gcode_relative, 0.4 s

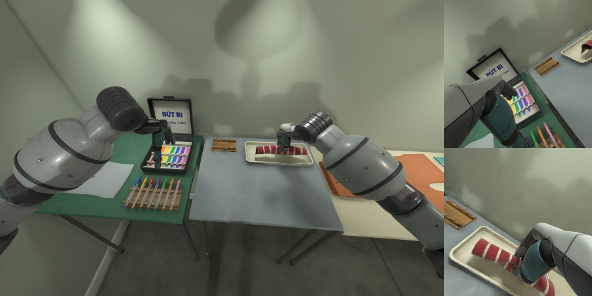R 767 -233 92, 4 0 -100, 100 1 4, 6, tips 21 44 153, 29 69 155, 6 71 154. L 616 256 183, -14 0 -99, -99 0 14, 119, tips 22 14 152, 30 -129 154, 6 -130 155. Base. Camera 198 6 641, 70 5 -71, 7 -100 0

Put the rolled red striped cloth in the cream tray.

T1 G91 G1 X2.7 Y0.2 Z-11.5 A0.0 B0.0 C0.0 S0.0
